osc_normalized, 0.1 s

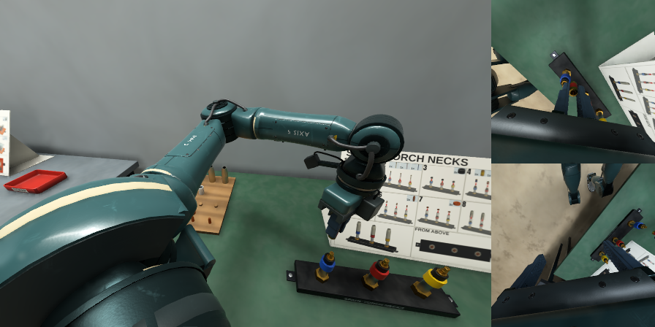R 300 -185 341, 0 0 -100, 0 100 0, 110. L 386 123 176, 0 0 -100, 99 -15 0, 15. Base. Head 50 32. Camera 87 69 486, 55 65 -53, 77 -64 0

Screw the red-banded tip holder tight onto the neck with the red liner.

[0.000, 0.000, 0.000, 0.000, 0.000, 0.000, -1.00, 0.071, -0.137, 0.018, -0.010, -0.010, 0.011, 0.88, 0.000, 0.000, 0.000, 0.000, 0.000]
